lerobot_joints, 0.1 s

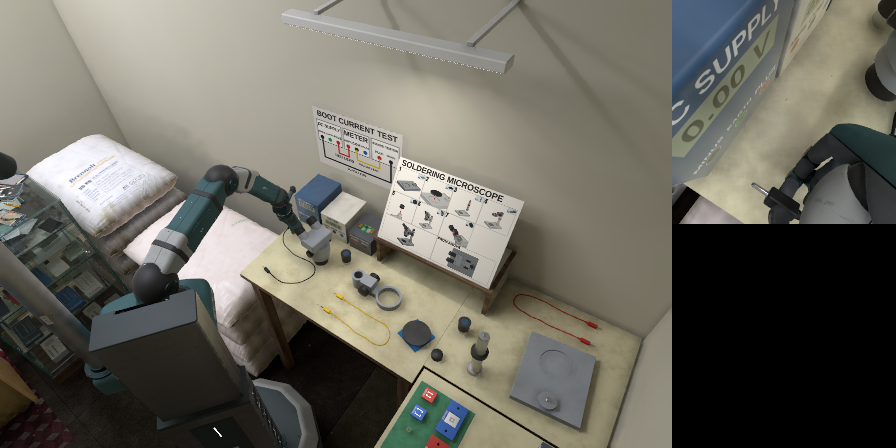R joints 41 70 75 26 110, 544 -393 853, 61 21 -76, -64 -44 -64, 2, tips 18 34 106, 18 57 108, 7 45 63. Torso joints 787. Base. Camera -743 -348 2156, 68 -13 -72, -27 -96 -9
{"j1.pos": 41.5, "j2.pos": 69.9, "j3.pos": 75.4, "j4.pos": 26.4, "j5.pos": 110.4, "grip.pos": 2, "thumb_x.pos": 17.6, "thumb_y.pos": 33.9, "thumb_z.pos": 106.3, "index_x.pos": 18.4, "index_y.pos": 56.7, "index_z.pos": 108.2, "middle_x.pos": 6.6, "middle_y.pos": 45.3, "middle_z.pos": 63.1, "t1.pos": 787.4, "forward.pos": 0.0, "left.pos": 0.0, "turn_left.pos": 0.0}

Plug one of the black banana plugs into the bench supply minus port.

{"j1.pos": 41.8, "j2.pos": 70.8, "j3.pos": 73.8, "j4.pos": 26.1, "j5.pos": 110.5, "grip.pos": 0, "thumb_x.pos": 18.4, "thumb_y.pos": 40.0, "thumb_z.pos": 104.2, "index_x.pos": 20.4, "index_y.pos": 49.8, "index_z.pos": 104.2, "middle_x.pos": 6.6, "middle_y.pos": 45.4, "middle_z.pos": 63.2, "t1.pos": 787.4, "forward.pos": 0.0, "left.pos": 0.0, "turn_left.pos": 0.0}
